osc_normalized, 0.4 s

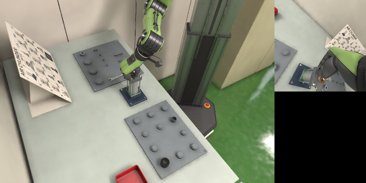R 408 -411 159, -28 7 -96, 38 -91 -17, 0, tips 16 37 124, 16 58 125, 7 44 66, -10 41 57. Base. Camera 1085 -334 881, -64 -5 -77, -11 99 3

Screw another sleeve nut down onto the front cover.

[0.002, 0.001, 0.000, 0.014, -0.014, -0.390, 1.00, 0.000, 0.000, 0.000, 0.000, 0.000, 0.000, 0.001, 0.007, -0.018, 0.000, 0.013, -0.007, 0.000, 0.000, 0.000]
